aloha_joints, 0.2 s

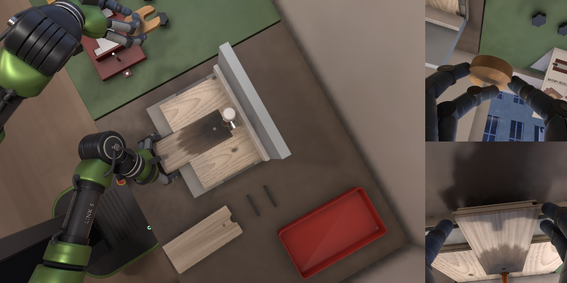R joints -49 21 49 -36 -93 -25, 471 74 867, 35 2 -94, 5 100 3, 106, tips 0 -62 145, 12 61 146, -12 61 146. L joints 9 1 109 -33 -75 -77, 596 343 1095, 64 -4 -77, -11 98 -14, 25, tips 0 22 144, 12 -37 147, -12 -3 139. Torso joints 826. Base. Camera 586 7 1708, 3 4 -100, 85 -52 1
[0.156, 0.025, 1.898, -0.581, -1.317, -1.350, 0.20, 0.000, 0.022, 0.144, 0.012, -0.037, 0.147, -0.012, -0.003, 0.139, -0.853, 0.367, 0.855, -0.633, -1.617, -0.432, 0.84, 0.000, -0.062, 0.145, 0.012, 0.061, 0.146, -0.012, 0.061, 0.146, 0.826, 0.000, 0.000, 0.000]

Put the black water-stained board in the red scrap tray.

[0.156, 0.024, 1.900, -0.581, -1.317, -1.350, 0.08, 0.000, -0.001, 0.135, 0.012, 0.005, 0.132, -0.012, -0.003, 0.139, -0.852, 0.377, 0.829, -0.633, -1.604, -0.425, 0.85, 0.000, -0.062, 0.145, 0.012, 0.061, 0.146, -0.012, 0.061, 0.146, 0.826, 0.000, 0.000, 0.000]
